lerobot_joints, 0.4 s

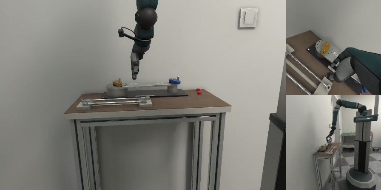R joints 56 67 101 -15 17, 371 -414 955, 6 22 -97, 35 -92 -19, 13, tips 15 26 124, 15 65 125, 6 44 74. Torso joints 936. Base. Camera 154 378 1083, 22 -94 -25, -98 -22 -2
{"j1.pos": 55.8, "j2.pos": 67.2, "j3.pos": 101.2, "j4.pos": -15.5, "j5.pos": 16.6, "grip.pos": 14, "thumb_x.pos": 15.0, "thumb_y.pos": 26.1, "thumb_z.pos": 124.1, "index_x.pos": 15.5, "index_y.pos": 64.7, "index_z.pos": 124.6, "middle_x.pos": 6.4, "middle_y.pos": 43.6, "middle_z.pos": 73.7, "t1.pos": 935.9, "forward.pos": 0.0, "left.pos": 0.0, "turn_left.pos": 0.0}

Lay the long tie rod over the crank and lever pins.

{"j1.pos": 48.1, "j2.pos": 72.8, "j3.pos": 94.0, "j4.pos": -9.2, "j5.pos": 30.8, "grip.pos": 8, "thumb_x.pos": 15.2, "thumb_y.pos": 31.1, "thumb_z.pos": 123.8, "index_x.pos": 15.4, "index_y.pos": 60.9, "index_z.pos": 124.5, "middle_x.pos": 6.0, "middle_y.pos": 43.6, "middle_z.pos": 73.0, "t1.pos": 935.9, "forward.pos": 0.0, "left.pos": 0.0, "turn_left.pos": 0.0}
